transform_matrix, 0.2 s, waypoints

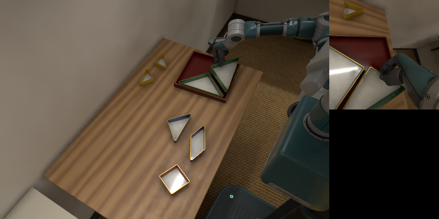R 464 -422 65, -22 15 -96, 79 -56 -27, 0, tips 14 40 124, 24 52 125, 5 52 125, -10 43 56, -22 42 51. Camera 167 436 908, 35 -47 -81, -83 -56 -3
matrix: 0.580 0.785 -0.217 0.464 0.815 -0.559 0.153 -0.422 -0.001 -0.266 -0.964 0.065; gripper: 0.000; thumb: 0.014 0.040 0.124; index: 0.024 0.052 0.125; middle: 0.005 0.052 0.125; ring: -0.010 0.043 0.056; little: -0.022 0.042 0.051

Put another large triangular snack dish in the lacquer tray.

matrix: 0.590 0.777 -0.220 0.464 0.807 -0.569 0.157 -0.423 -0.003 -0.271 -0.963 0.063; thumb: 0.020 0.077 0.102; index: 0.019 0.034 0.116; middle: 0.005 0.036 0.116; ring: -0.010 0.042 0.056; little: -0.021 0.041 0.051
